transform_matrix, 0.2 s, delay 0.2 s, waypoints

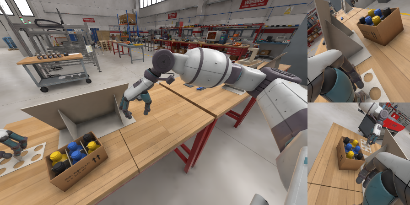R 571 -194 1035, 0 0 -100, 36 93 0, 54, tips 22 21 153, 30 95 154, 6 95 154. L 781 328 906, 0 -4 -100, 1 100 -4, 10, tips 22 -44 152, 30 -72 154, 6 -76 154. Base. Head -34 34. Camera 227 -50 1346, 68 -46 -57, -56 -83 0
right matrix: -0.932 0.363 0.003 0.571 0.363 0.932 -0.002 -0.194 -0.004 -0.001 -1.000 1.035; gripper: 0.054; thumb: 0.022 0.021 0.153; index: 0.030 0.095 0.154; middle: 0.006 0.095 0.154
left matrix: -1.000 0.009 -0.001 0.781 0.009 0.999 -0.045 0.328 0.000 -0.045 -0.999 0.906; gripper: 0.010; thumb: 0.022 -0.044 0.152; index: 0.030 -0.072 0.154; middle: 0.006 -0.076 0.154
base: 0.000 0.000 0.000
head: -0.599 0.602

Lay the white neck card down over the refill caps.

right matrix: -0.933 0.359 0.001 0.571 0.359 0.933 -0.006 -0.194 -0.003 -0.005 -1.000 1.035; index: 0.030 0.094 0.154; middle: 0.006 0.094 0.154
left matrix: -1.000 0.008 0.000 0.781 0.008 0.999 -0.045 0.328 0.000 -0.045 -0.999 0.897; gripper: 0.015; thumb: 0.022 -0.040 0.153; index: 0.030 -0.075 0.155
